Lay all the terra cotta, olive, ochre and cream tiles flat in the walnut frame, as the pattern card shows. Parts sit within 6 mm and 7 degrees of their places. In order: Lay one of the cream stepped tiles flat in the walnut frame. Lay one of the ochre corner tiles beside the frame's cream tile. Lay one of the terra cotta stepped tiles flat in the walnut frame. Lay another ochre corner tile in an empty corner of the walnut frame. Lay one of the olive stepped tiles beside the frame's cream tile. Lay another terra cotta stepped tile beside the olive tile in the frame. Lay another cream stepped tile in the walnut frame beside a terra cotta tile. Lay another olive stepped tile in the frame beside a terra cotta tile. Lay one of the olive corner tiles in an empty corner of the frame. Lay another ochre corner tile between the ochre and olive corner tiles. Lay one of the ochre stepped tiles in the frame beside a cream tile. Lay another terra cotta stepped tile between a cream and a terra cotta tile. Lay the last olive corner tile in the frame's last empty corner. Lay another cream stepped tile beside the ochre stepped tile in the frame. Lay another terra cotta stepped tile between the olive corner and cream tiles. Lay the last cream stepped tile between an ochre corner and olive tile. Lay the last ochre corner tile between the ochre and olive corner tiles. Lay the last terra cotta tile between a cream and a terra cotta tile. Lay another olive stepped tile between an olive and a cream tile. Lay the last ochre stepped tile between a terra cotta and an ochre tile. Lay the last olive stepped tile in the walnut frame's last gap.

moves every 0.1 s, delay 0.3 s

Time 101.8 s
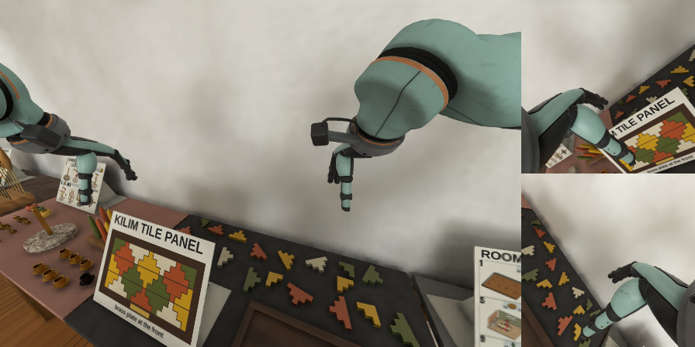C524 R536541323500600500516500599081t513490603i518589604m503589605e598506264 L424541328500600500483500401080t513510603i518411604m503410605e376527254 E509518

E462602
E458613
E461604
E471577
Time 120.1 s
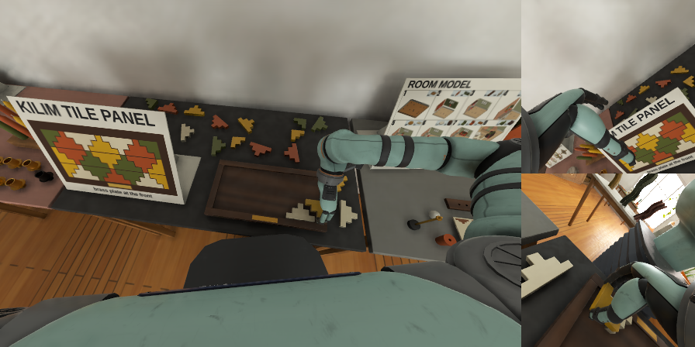C562 R546628288501600501487501401047t513510605i518569605m503570606e613567292 L401528313500600500509500400080t513510603i518411604m503410605e373514229 E495556

hold
R502504500501500501500
R503509501502499502500
R502509500
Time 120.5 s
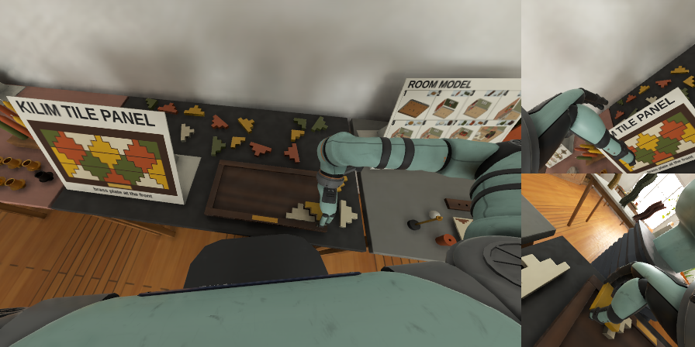C562 R546628287500600500487500401047t513510605i518569605m503570606e613567291 L401528313500600500509500400080t513510603i518411604m503410605e373514229 E495556

R500507500
R499504499
R499502499
R499502500
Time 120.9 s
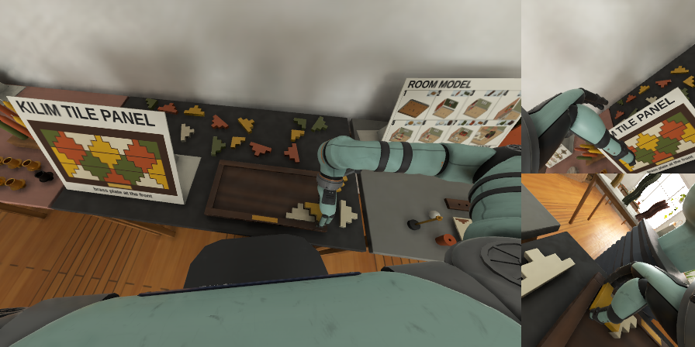C562 R546632288499600501488501401047t513510605i518569605m503570606e613569290 L401528313500600500509500400080t513510603i518411604m503410605e373514229 E495556

R500501499
R501500498
R502500498t502526494i499483497m500490498
R501500498t500509500i500494500m500497500
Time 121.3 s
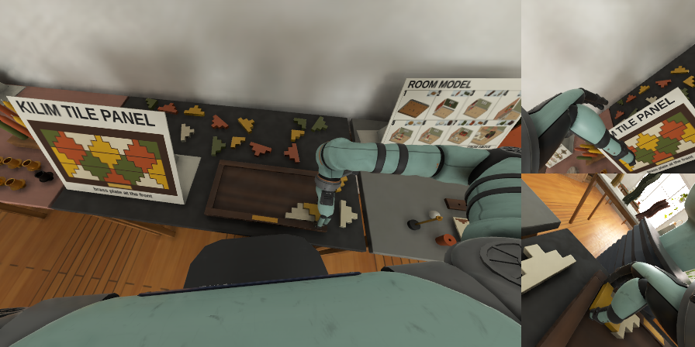C562 R546634288499600501488501401047t513510605i518569605m503570605e612570290 L401528313500600500509500400080t513510603i518411604m503410605e373514229 E495556

Rt500499500i500501500m500501500
Ri500502500m500502500
R501498499t501500500i500503500m500503500
R501493499t500499500i500503500m500504500
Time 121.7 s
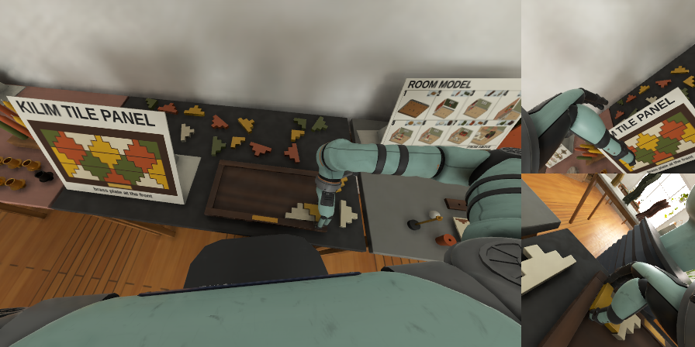C562 R546634288499600501488501401048t513508605i518569605m503569605e613571290 L401528313500600500509500400080t513510603i518411604m503410605e373514229 E495556

R500486500500501500500t500495499i500506500m500506500
R498482507500505500500t500491499i500509500m500509500
R496482515500511500500t500493500i500506500m500505500
R493489527500518500500t500497500i500502500
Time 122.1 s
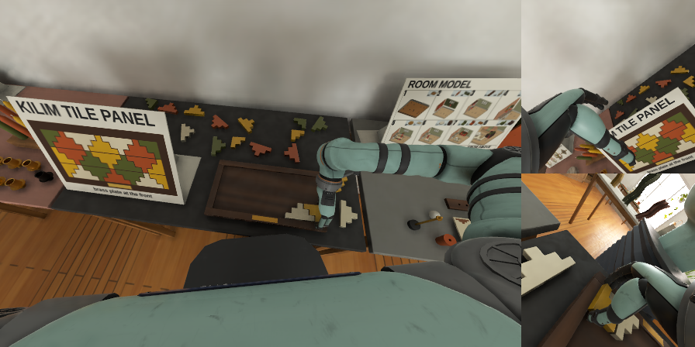C562 R546632287499600501488501401054t513506605i518572605m503573605e613570290 L401528313500600500509500400080t513510603i518411604m503410605e373514229 E495556

R490496537500524500500
R488499545500530500500
R488499549500533500500
R487499551500534500500
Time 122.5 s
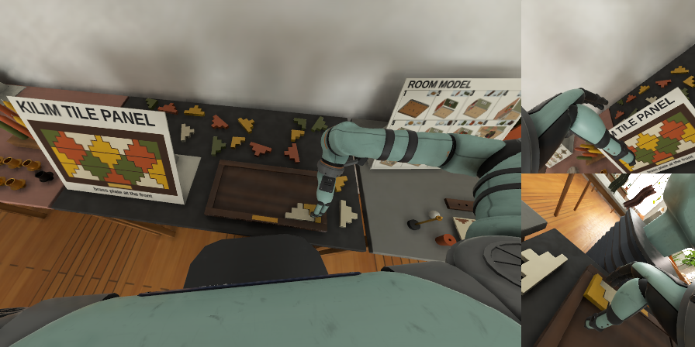C562 R544627297499600501467501405067t513499604i518579605m503579605e613566291 L401528313500600500509500400080t513510603i518411604m503410605e373514230 E495556

R486499551500535500500
R486499551501535500500
R487500551501534500500
R488504547501532500500
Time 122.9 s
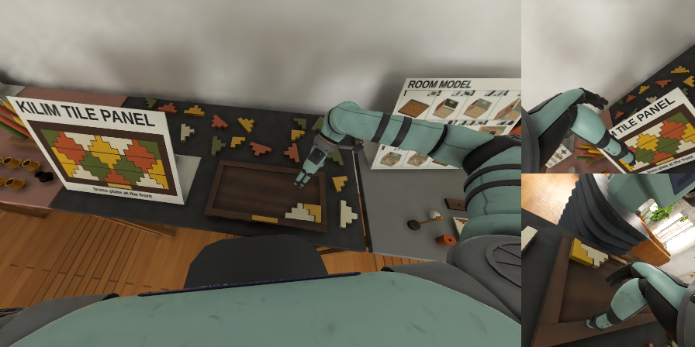C562 R537627318501600500426500432066t513500604i518579605m503579605e610567294 L401528313500600500509500400080t513510603i518411604m503410605e373514229 E495556

R490509541501528500500
R492509531502521501500
R495507521502514501500
R498503510501508500500
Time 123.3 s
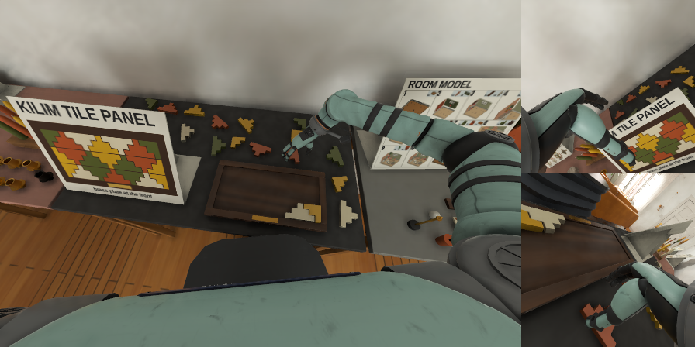C562 R532628340501600498403500475066t513500604i518579605m503579605e604569298 L401528313500600500509500400080t513510603i518411604m503410605e373514229 E495556

R499500502
hold
hold
R500509499501500500500
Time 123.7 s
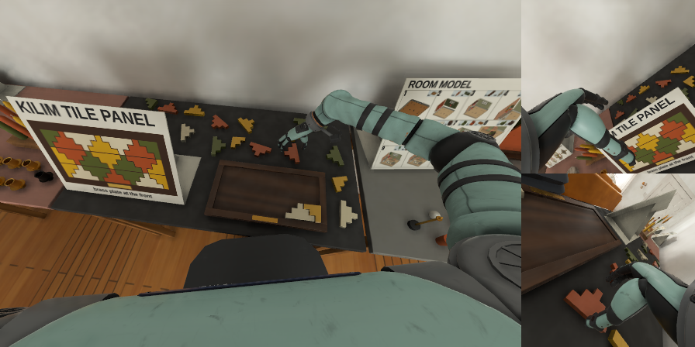C562 R529631348500600499400500493066t513500604i518579605m503579605e601571300 L401528313500600500509500400080t513510603i518411604m503410605e373515229 E495556

R500517500502499500500
R500516500
R500512499t500504500i500498500m500497500
R500507499t500509500i500492500m500492500
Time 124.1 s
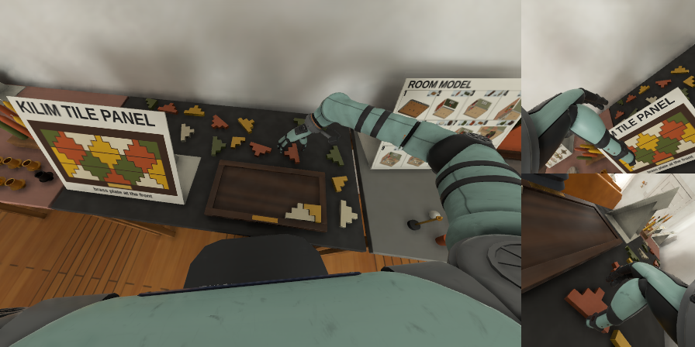C562 R529634348500600500400500493066t513500604i518579605m503579605e600572300 L401528313500600500509500400080t513510603i518411604m503410605e373515229 E495556

R500503499t500513500i500489500m500488500
R501501499t500513500i500489500m500488500
Rt500498500i500489500m500488500
Rt500506500i500497500m500499500
